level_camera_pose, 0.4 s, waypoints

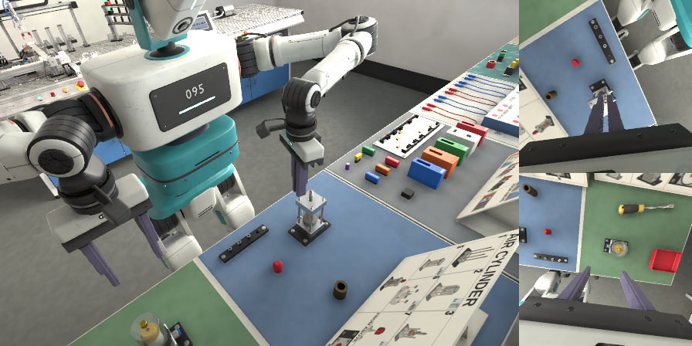R -256 451 298, 0 100 0, -76 0 -65, 71. L 66 524 546, 0 100 0, -36 0 93, 9. Base. Camera 684, -4 65 76, 100 7 0
R436613325500600500424500435071 L517631387500600500464500593009 B500500500

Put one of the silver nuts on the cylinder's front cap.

L517632387500600500462500592000
